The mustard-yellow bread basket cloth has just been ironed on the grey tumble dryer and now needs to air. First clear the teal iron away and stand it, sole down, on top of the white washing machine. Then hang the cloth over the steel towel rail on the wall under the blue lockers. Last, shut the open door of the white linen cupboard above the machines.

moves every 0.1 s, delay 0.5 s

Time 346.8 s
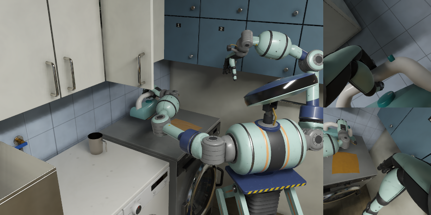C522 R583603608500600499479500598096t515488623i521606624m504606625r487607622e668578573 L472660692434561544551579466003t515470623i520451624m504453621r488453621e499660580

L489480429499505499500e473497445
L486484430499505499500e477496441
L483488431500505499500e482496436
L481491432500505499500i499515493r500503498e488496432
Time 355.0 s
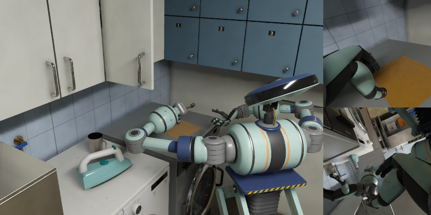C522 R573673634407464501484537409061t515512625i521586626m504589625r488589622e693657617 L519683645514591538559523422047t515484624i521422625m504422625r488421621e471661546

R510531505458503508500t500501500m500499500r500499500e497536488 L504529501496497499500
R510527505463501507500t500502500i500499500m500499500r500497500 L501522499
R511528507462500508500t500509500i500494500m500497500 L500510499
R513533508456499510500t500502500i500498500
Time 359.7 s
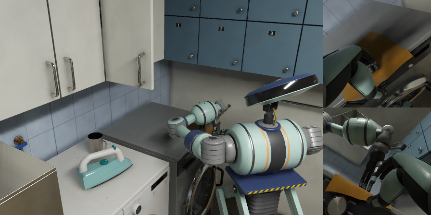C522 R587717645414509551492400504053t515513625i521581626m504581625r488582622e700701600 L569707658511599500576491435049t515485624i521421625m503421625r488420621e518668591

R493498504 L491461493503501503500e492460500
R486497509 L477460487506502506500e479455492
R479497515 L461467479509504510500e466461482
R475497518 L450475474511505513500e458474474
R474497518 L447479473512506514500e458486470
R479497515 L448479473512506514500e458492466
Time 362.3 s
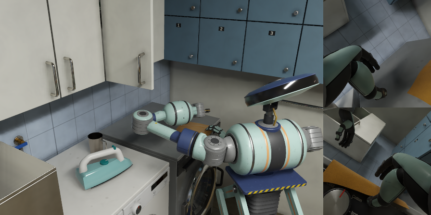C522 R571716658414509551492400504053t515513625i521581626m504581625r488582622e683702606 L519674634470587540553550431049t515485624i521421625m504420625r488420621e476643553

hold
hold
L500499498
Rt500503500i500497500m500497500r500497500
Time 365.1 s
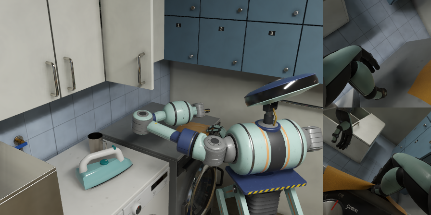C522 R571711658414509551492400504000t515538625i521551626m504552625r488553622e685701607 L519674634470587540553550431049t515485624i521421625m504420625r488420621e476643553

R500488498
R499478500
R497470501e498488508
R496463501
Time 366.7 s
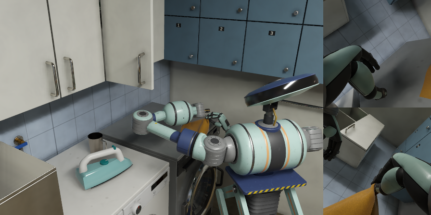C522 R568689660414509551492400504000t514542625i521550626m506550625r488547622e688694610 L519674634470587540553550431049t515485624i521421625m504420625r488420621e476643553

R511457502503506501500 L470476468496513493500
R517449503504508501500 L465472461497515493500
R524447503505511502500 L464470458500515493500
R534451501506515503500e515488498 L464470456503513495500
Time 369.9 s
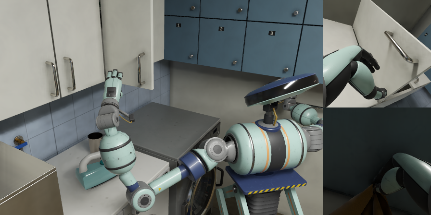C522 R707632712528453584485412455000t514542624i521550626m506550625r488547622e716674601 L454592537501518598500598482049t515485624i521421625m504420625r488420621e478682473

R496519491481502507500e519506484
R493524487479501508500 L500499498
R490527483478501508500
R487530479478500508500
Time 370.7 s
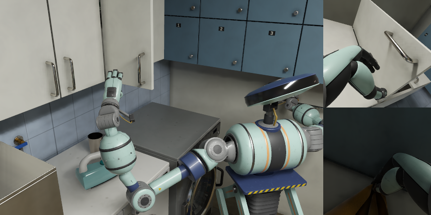C522 R712642717534480592494402481000t514543624i521551626m506551625r488547622e721675597 L454592537501517598500598483049t515485624i521421625m504420625r488420621e478682473

R487533479487500505500e502501497
R490535482488500504500
R493537486489500504500
R496540493490500504500
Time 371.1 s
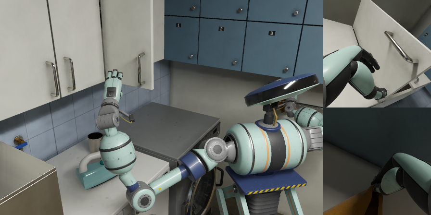C522 R706657708535512593504401511000t514543624i521551626m506551625r488547622e730675587 L454592537501517598500598483049t515485624i521421625m504420625r488420621e478682473

R500539499490500504500
R502532502492500503500
R502523502494500502500
R501512501
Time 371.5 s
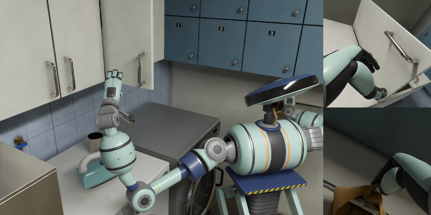C522 R701672699533532589511405530000t514543624i521551626m506551626r488547622e734673582 L454592537501517598500598483049t515485624i521421625m504420625r488420621e478682473

R501504499499500501500
hold
hold
hold
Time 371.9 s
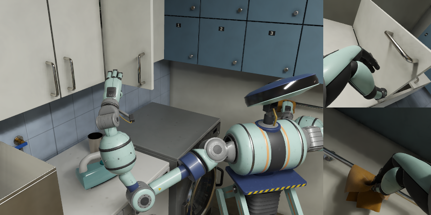C522 R700688698531546583516411543000t513543624i521551626m506551626r488547622e733676581 L454592537501518598500598482049t515485624i521421625m504420625r488420621e478682473

hold
hold
Rt505529485i498480491m499491495r499502500
R500501499t503512494i500495497m499503498r499507500
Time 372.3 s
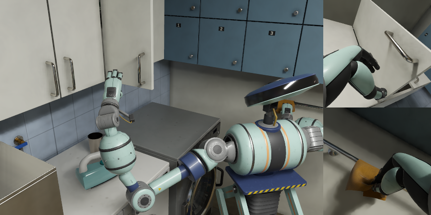C522 R700692699530549582517413546000t513543624i521551626m506551626r488547622e733677582 L454592537501517598500598483049t515485624i521421625m504420625r488420621e478682473

Rt502486500i500515501m499518501r499526502
R500502499t502475501i499522500m500521501r499524500
R501502498t502470501i499525499m500517500r501517499
R501502497t500482500i500515499m500512499r501508498
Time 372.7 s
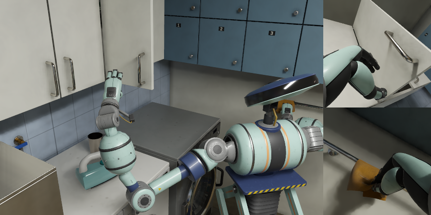C522 R700692699530549582517413546000t513543624i521551626m506551626r488547622e733677582 L454592537501517598500598483049t515485624i521421625m504420625r488420621e478682473

R499503492498500501500t500494499i500506499m500506499r501506499
R496505486496500501500r500505500
R493507479495500502500m500501500
R491508473494500502500
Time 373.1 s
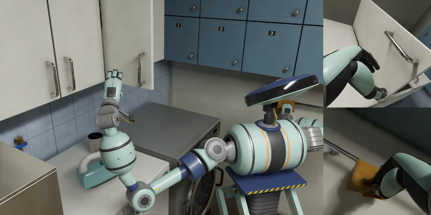C522 R700693699531549582517413546016t515534624i521563626m504566626r486567623e733677582 L454592537501517598500598483049t515485624i521421625m504420625r488420621e478682473

R490508467494500502500
R488507464496500502500
R487505462498500501500t500500501
R487502462499500500500
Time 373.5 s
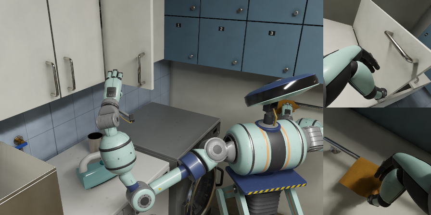C522 R699695696530551580518414548046t515516624i521577625m504577625r487576621e734677581 L454592537501517598500598483049t515485624i521421625m504420625r488420621e478682473

R490500469
R494499479
R497500489
hold
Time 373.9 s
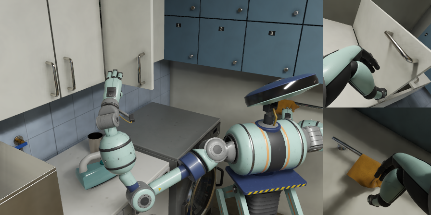C522 R695698683528558576520419554046t515517624i521577625m504577625r487578622e737674576 L454592537501517598500598483049t515485624i521421625m504420625r488420621e478682473

hold
hold
hold
hold
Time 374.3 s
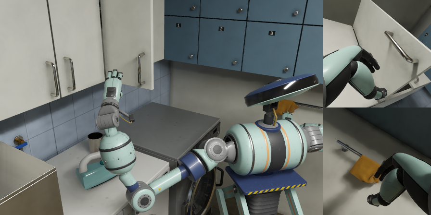C522 R690699670528559576520419555046t515516625i521577625m504577625r487578622e739673572 L454592537501517598500598483049t515485624i521421625m504420625r488420621e478682473

hold
hold
hold
hold
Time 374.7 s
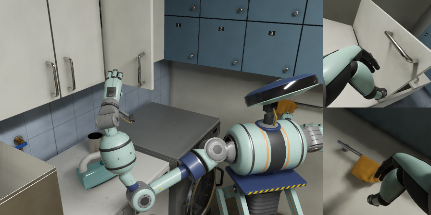C522 R690699670528559576520419555046t515517625i521577625m504577625r487578622e739673572 L454592537501517598500598483049t515485624i521421625m504420625r488420621e478682473

hold
hold
L505499505
L510499513500499501500
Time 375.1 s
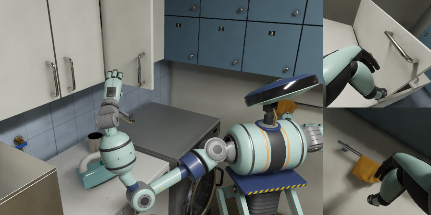C522 R690699670528559576520419555046t515517625i521577625m504577625r487578622e739673572 L454592537501517598500598483049t515485624i521421625m504420625r488420621e478682473

L517499523500497501500
L522499530500494500500
L524499533500490499500e502492492
L524500533500486500500e503486487
L520500531500486500500e503478483
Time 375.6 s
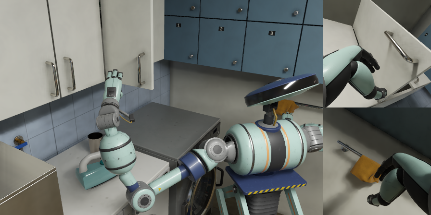C522 R690699670528559576520419555046t515517625i521577625m504577625r487578622e739673572 L455592538501517598500598483049t515485624i521421625m504420625r488420621e478682473

L515500526501487500500e500476488
L511500522501487501500e495477498
L508500523500486501500
L506499525500485500500
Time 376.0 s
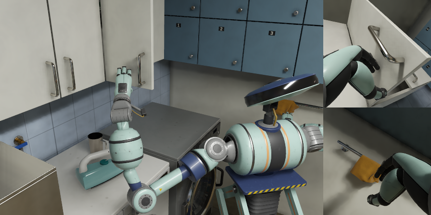C522 R690699670528559576520419555046t515517625i521577625m504577625r487578622e739673572 L462591550492518598502598482049t515485624i521422625m504420625r488420621e480682470

L504498529501483500500
L501497533501481500500
L498497535501480500500
L494498535501479500500
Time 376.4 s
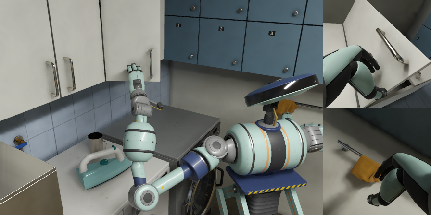C522 R690699670528559576521419555046t515517625i521577625m504577625r487578622e739673572 L469592562472518594505598483049t515485624i521421625m504420625r488420621e481674464

L491498535501480500500
L489499532500481500500
L487499526500484500500
L487499519500487501500
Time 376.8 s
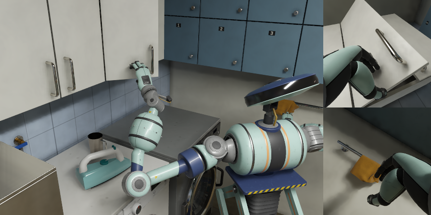C522 R690699670528559576520419555046t515517625i521577625m504577625r487578622e739673572 L470592575450518585509598484049t515485624i521421625m504420625r488420621e473666475

L488499514500490501500
L489499512500492500500
L492499507500495499500
L497500496499501499500
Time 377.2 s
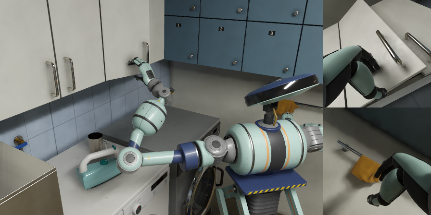C522 R690699670528559576520419555046t515517625i521577625m504577625r487578622e739673572 L465591590428517568513598488049t515485624i521421625m504420625r488420621e466653493

L501501483497507498500
L504501470496513497500
L507503462495518495500
L508504458494521494500e510525460
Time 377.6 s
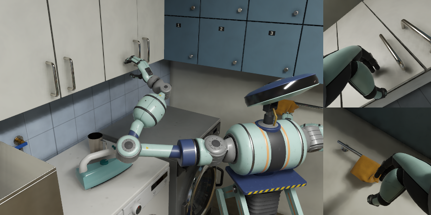C522 R690699670528559576520419555046t515517625i521577625m504577625r487578622e739673572 L459591597419517556514599490049t515485624i521421625m504420625r488420621e465648504

L508504457494522494500e511527465
L508504460494521495500
L506504466495518496500
L505502475496513496500
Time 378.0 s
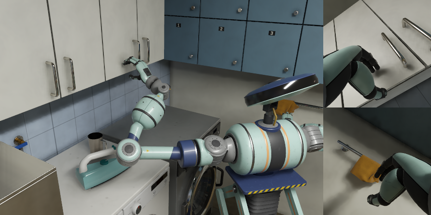C522 R690699670528559576520419555046t515517625i521577625m504577625r487578622e739673572 L460593592424522561516598485049t515485624i521421625m504420625r488420621e466652496

L504501484498509497500
L502500492
hold
hold
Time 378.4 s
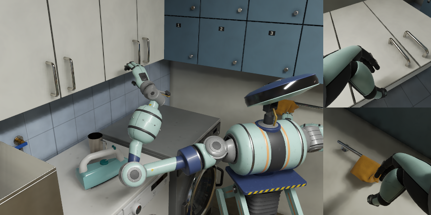C522 R690699670528559576520419555046t515517625i521577625m504577625r487578622e739673572 L464595576448533579517594472049t515485624i521421625m504420625r488420621e471664479

hold
hold
hold
hold
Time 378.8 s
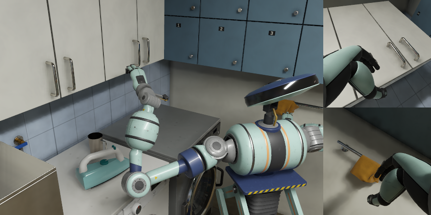C522 R690699670528559576520419555046t515517625i521577625m504577625r487578622e739673572 L466596569460537584516593467049t515485624i521421625m504420625r488420621e474668473

hold
hold
hold
hold
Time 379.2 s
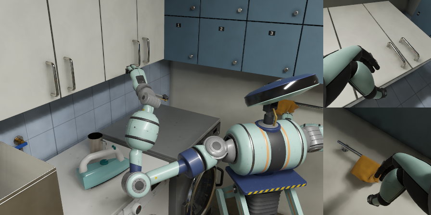C522 R690699670528559576520419555046t515517625i521577625m504577625r487578622e739673572 L466596569460537584516593467049t515485624i521421625m504420625r488420621e474668473

hold
hold
hold
hold
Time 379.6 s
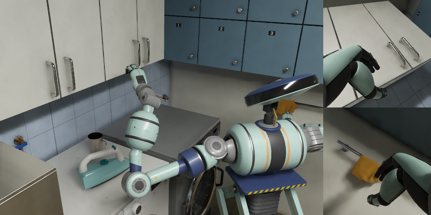C522 R690699670528559576520419555046t515517625i521577625m504577625r487578622e739673572 L466596569460537584516593467049t515485624i521421625m504420625r488420621e474668473

done
